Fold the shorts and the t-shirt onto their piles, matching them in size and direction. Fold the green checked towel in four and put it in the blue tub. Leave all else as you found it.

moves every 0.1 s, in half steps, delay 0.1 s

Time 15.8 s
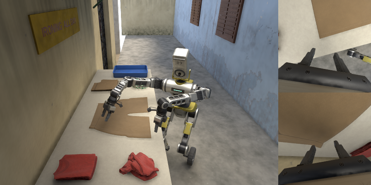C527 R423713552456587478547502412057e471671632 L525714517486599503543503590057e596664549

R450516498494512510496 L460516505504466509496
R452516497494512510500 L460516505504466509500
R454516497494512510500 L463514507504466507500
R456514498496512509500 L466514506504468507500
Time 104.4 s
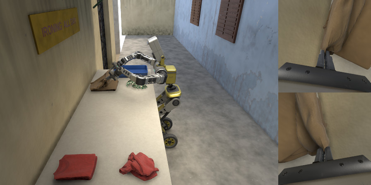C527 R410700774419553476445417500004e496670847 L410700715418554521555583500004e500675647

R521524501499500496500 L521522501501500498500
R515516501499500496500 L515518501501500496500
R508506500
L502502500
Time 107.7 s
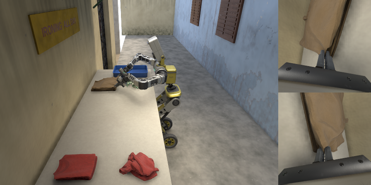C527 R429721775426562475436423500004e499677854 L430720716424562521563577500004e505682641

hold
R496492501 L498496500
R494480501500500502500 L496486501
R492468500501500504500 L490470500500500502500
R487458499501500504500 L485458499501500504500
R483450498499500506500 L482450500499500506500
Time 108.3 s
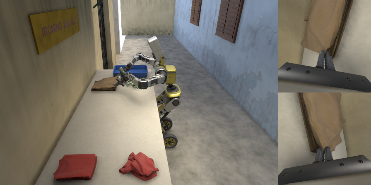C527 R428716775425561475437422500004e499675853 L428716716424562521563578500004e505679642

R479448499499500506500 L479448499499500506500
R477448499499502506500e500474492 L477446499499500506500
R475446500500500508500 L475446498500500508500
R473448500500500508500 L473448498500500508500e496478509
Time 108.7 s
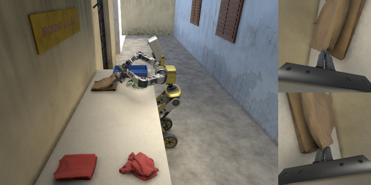C527 R423705775422557476441419500004e499670852 L424705716421558521559580500004e504676643

R473450498500500508500 L471450499500500508500e496478509
R471450499500500510500 L469450499500500508500e494482510
R469450499500500510500 L468450497500500508500
R465452500500500508500 L467452498500500510500
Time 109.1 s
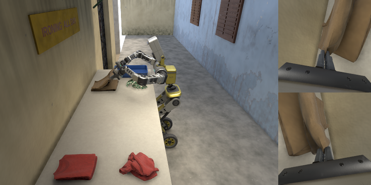C527 R417694774418552476446416500004e498666850 L417693716418553521555584500004e503671645

R463456499500500508500 L463456499500500510500
R461458499500500510500 L461458499500498510500
R459460500500500510500 L458460498500498510500
R454464499500502510500 L454464499500500510500
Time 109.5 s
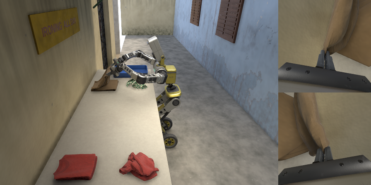C527 R408684774415547475451413500004e496664846 L409684715414547521549587500004e500670649

R450468498500502510500 L452468497500500510500
R450472498498500511500 L450474498500500510500
R451474500498500511500 L448476498498500511500
R449478500500500510500 L448478498498500509500
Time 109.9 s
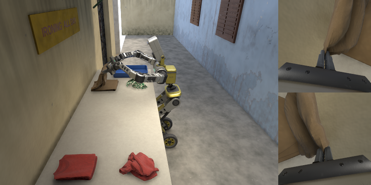C527 R397678774412541476458409500004e493664840 L398678715411541521542591500004e496669655

R448480498500500510500 L448478498500500508500
R450484498500500508500 L452482497502500508500
R456488498500500508500 L456488498500500508500
R467492500 L467492498499500506500
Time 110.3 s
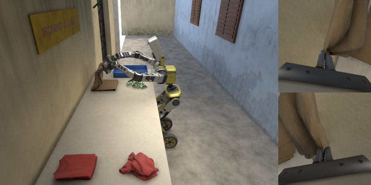C527 R386674773410536476463407500004e489665833 L387673715409536521537593500004e492669661

R476494502499500504500 L477494499501500504500
R488494501 L487496499501500504500
hold
hold
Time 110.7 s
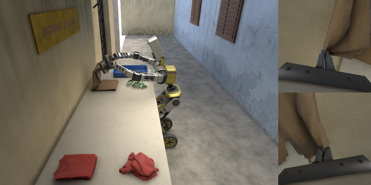C527 R381673773409534475465406500004e488666830 L382673714408534521535594500004e491670664

hold
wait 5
R498500500
R492502500 L494502499500498502500
R485508499500500502500 L485508499
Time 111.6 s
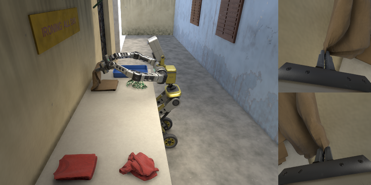C527 R381673773409533475466406500004e488666830 L382673714408533521534594500004e491670664

R479516499501502504500 L477516499499500504500
R475522500 L475522500
R479530499499500504500 L479530499499500504500
R488538501499500506500e496516499 L487536499e497514503
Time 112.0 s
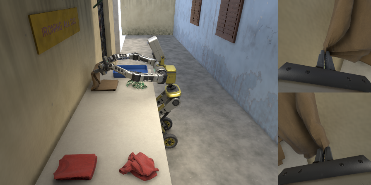C527 R376678773408531476468405500004e486669827 L377678714407531520532595500004e489673667

R500542500 L500542500501500504500
R513538501 L515540501500500502500
R527530502500500498500 L529532499500500498500
R540522503501500496500 L537520501499500496500
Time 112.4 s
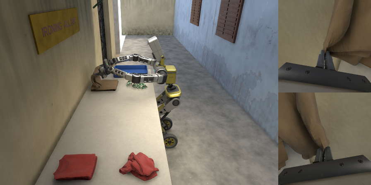C527 R378687773408531476469405500004e486673830 L379686714407531521532595500004e490677663

R546512503501500494500 L543510500501500496500
R546506501 L548508501501500496500
R546504501499500496500 L548506501501500494500
R546506503501500494500 L546506501
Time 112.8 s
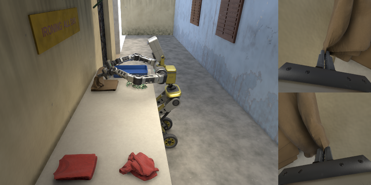C527 R389689773409534476465406500004e490672838 L389689715408534521535594500004e494677656

R546508503501500494500 L546508503499500496500
R546512501501500494500 L546512501499500494500
R544514502501500494500 L543514500500500492500
R544516502501500494500 L544516502500500492500e516496480
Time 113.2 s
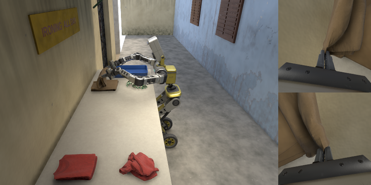C527 R399691774411538476460408500004e493672844 L399691715410538521539592500004e497677651

R543520500498500492500 L544520502500500492500e513494485
R542524502500500492500 L541524500500500492500
R540526503500500492500 L539526501500500492500
R539528501500500492500e512498518 L539528501500500492500
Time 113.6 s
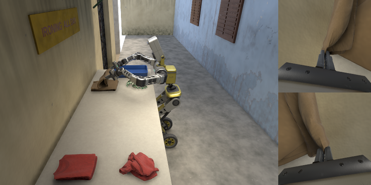C527 R408696774413543475455411500004e495673848 L409696715413544521545589500004e500677647

R539528501500500492500 L539528501500500492500
R539528501500500490500 L539530501500500490500
R537532501502500489500 L537530501500500490500
R535534502502500489500 L535532500500498490500
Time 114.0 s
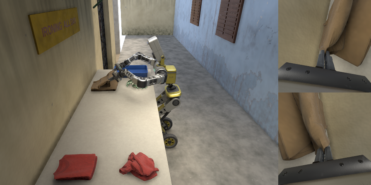C527 R417702775417549476449414500004e497673851 L418702716416550521551586500004e503679644

R533536502499500488500 L535536500500500490500
R532536503499500488500 L533538502499500488500
R531538501502500489500 L529538501499500488500
R529540499502500489500 L527540500499500488500
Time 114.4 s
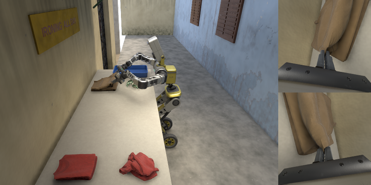C527 R423709775421555475443418500004e499675853 L424709716420556521557582500004e504680642

R523540501500500490500 L523540501500500490500
R519536502500500490500 L519536502500500492500e501504498
R513528501500500492500 L514526499500500492500
R508520500 L510520500501500494500
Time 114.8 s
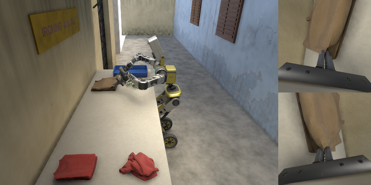C527 R428718775425562475437423500004e499677854 L429718716424562521563578500004e505682641

R504512501
R502502501500500498500
R500500500
hold
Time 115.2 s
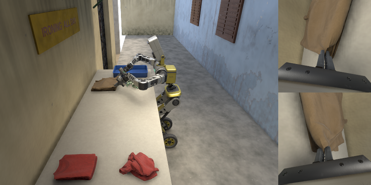C527 R429720775426562475436423500004e499678854 L430719716425563521564577500004e505682641

hold
L500502500
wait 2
R498496500500502500510 L500500498500500498510
R499494502500500500518 L497496497500500500518
R503490505 L501492494
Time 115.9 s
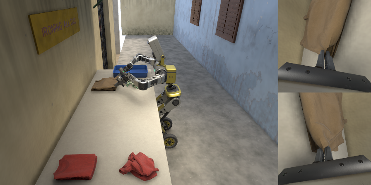C527 R429719775426562476436423500022e499678854 L430719716425563521564576500022e505682641

R509488512500500500500 L508488492500500500500
R521488518 L520488489
R533492519 L528490487
R537492518 L532492488
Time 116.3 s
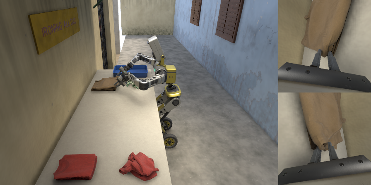C527 R431717777426562475436423500022e501677857 L432717714425563521564577500022e507682639

R537488516 L535490490
R538482511500500492500e519482512 L537484491500498492500
R536476504500498484500e516470506 L535478494500498484500e509478496
R529472501502498481500 L532472496500498482500e506472499
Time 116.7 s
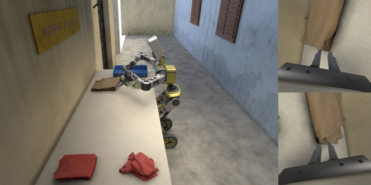C527 R440714781428565475433426500022e507674862 L440714712428566520567574501022e512679636

R525470502502498483500 L528468497500498482500e504470501
R522468499500498484500 L524466498500498484500e501476504
R518466500500498484500 L522464499501498485500e501478504
R515466501501498485500 L518466500501498485500
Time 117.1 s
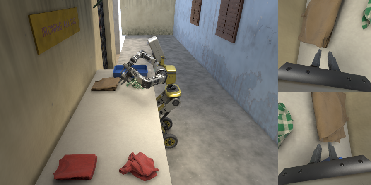C527 R446707781438574475424435498022e509669861 L446707711436575520576565502022e513674636

R512470499499498488508 L514470499499498488508
R508478500500498492500 L510476500500498492500
R504484501501498494500 L508482500501500494500
R502492500 L504490501
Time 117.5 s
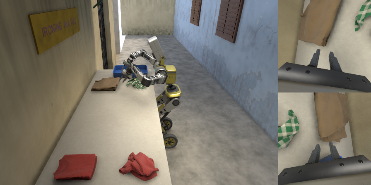C527 R448701781444579474419442497030e509666861 L450701711442580519581558503030e512671637

R500498500
hold
hold
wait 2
R490500494500502500500 L503498495500498498500
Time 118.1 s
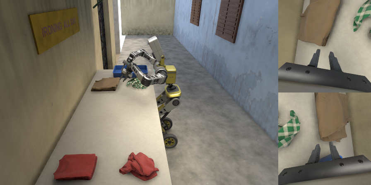C527 R449700781445580474418443497030e509666861 L450700711443580519582557503030e512670637

R481500488502502500495 L506494490499498496500
R469502483503502497500 L506490484501500496500
R460502479505504497496 L510490481501500494500
R455504474507504496500 L511488479500500492500
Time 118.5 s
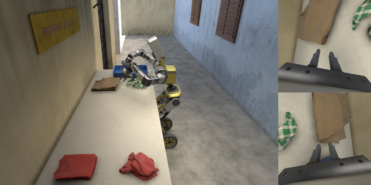C527 R442700778446581477417444497021e503665855 L452698708446582519584554503030e514670636

R450506473507504496496 L511486479500500492500
R448506471505504497500 L513486478500500492500
R448506471505504497495 L513488478500500492500
R448508471507504496500 L514488480500500492500
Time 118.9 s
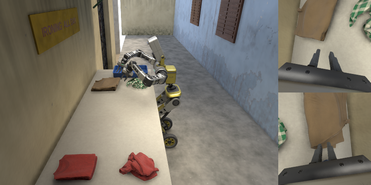C527 R431702771449584482415447497012e495663843 L454695703451585519587549503030e517670634

R448508471508504498500 L514488482502500491500
R448508471506504499500 L514490480500500490500
R448508473505504497497 L514490482500500492500
R446510474505504497500 L515490484
